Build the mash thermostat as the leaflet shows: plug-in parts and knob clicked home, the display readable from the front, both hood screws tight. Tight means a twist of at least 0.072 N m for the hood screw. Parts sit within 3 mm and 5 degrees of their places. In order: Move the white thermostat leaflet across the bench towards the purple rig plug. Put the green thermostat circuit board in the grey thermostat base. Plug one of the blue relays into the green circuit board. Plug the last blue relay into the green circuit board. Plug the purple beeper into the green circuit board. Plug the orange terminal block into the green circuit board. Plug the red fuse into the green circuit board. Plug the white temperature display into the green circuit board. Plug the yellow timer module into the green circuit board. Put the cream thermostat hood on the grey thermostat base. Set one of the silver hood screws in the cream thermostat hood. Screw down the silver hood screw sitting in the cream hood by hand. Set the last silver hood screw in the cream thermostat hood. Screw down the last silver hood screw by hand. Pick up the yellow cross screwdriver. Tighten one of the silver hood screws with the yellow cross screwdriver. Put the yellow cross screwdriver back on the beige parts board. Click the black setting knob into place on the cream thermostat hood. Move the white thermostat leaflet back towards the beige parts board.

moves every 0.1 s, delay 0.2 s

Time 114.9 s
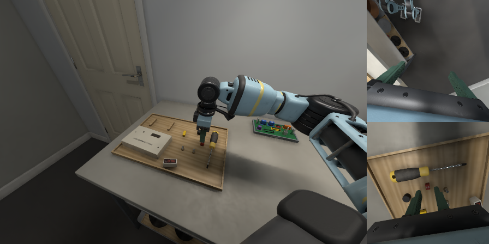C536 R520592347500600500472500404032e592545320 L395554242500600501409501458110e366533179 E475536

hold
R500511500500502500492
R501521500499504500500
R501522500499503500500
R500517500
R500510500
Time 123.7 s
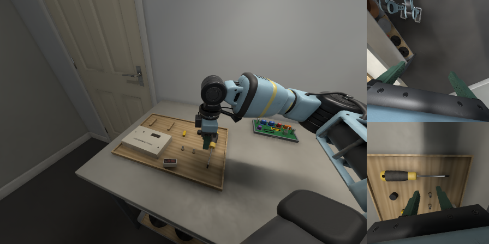C536 R513588332501600500492500400041e587542321 L395554242500600501409501458110e367533179 E475536

R447500478500496500500e449495507
R463502485
R479504492500499501500
R493507497
R498503499
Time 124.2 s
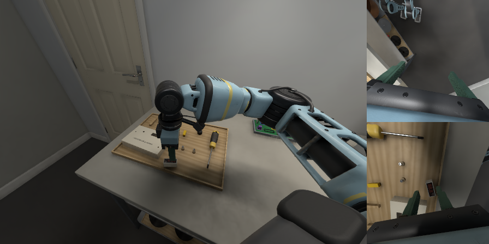C536 R487588321501600500498500400041e564542325 L395554242500600501409501458110e367533179 E475536

hold
hold
hold
hold
hold
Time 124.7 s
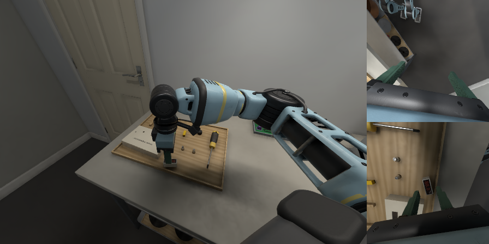C536 R486590320500600500498500400041e564542325 L395554242500600501409501458110e366533179 E475536

R500510500500499500492
R500520500
R501522500
R501517501501500500500
R500509501
R500503500
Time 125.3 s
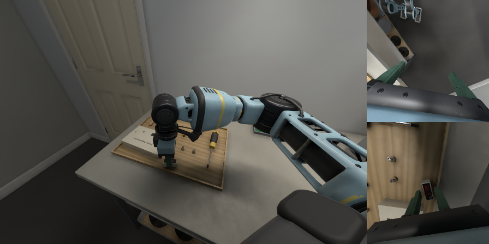C536 R486598320500600500499500400033e564546325 L395554242500600501409501458110e366533179 E475536

hold
R500500500500500500467
R500500500
hold
hold
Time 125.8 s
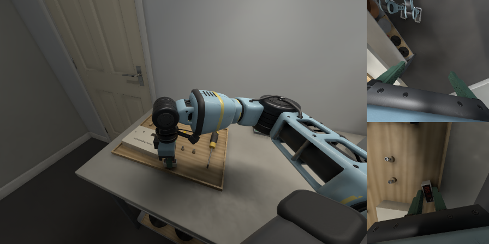C536 R486598320500600500499500400020e564547325 L395554242500600501409501458110e367533179 E475536

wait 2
R500488500
R501475500
R503467501
R509467503500504500500e508480499
R521476508499517500500
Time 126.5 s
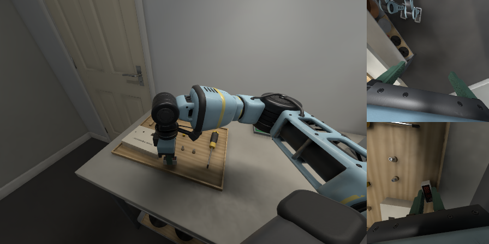C536 R487592320500600501499501400020e564543325 L395554242500600501409501458110e367533179 E475536

R534487513499530500500
R542496517499537500500
R546498519500539500500
R546500519500538499500
R546500518500538499500e540499488
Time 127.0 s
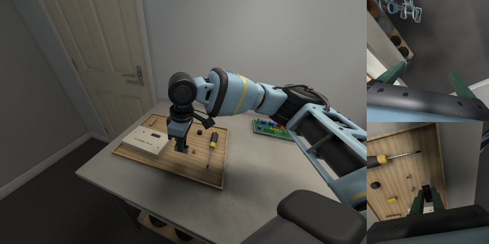C536 R502583327500600500455500411020e582540323 L395554242501600501409501458110e366533179 E475536

R547500518500539500500e540498485
R547500518500538500500
R546500519500538500500
R546502519499538500500
R546500519500539500500
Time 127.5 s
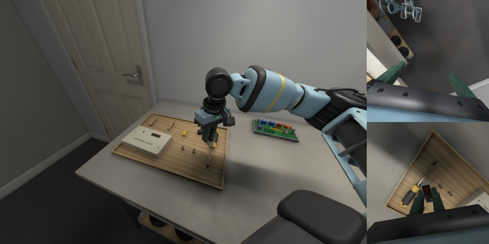C536 R527583337500600500408500462020e603540315 L395554242500600501409501458110e366533179 E475536

R547500519500539500500
R547500519500538500500
R546500519499538500500
R546500519499538499500e519499484
R546500519500538499500e517498484
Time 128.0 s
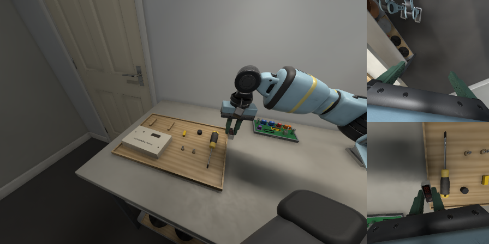C536 R552583347499600500405499532020e617542304 L395554242501600501409501458110e366533179 E475536

R545499519501538500500
R546500519500538500500
R547500519500538500500
R546500519500538500500
R546500519500538499500
